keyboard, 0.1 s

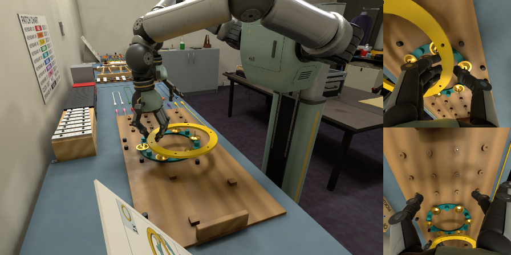R -145 302 904, 0 100 0, 93 0 35, 100, tips 0 -60 145, 23 100 131, 0 58 147, -23 103 129. L -125 326 634, 8 100 -1, -99 8 14, 19, tips 0 20 144, 23 -19 146, 0 -16 146, -23 -20 147. Base. Camera 1239, 0 43 90, 100 0 0

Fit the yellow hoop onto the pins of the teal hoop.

L> a7 w12 x15
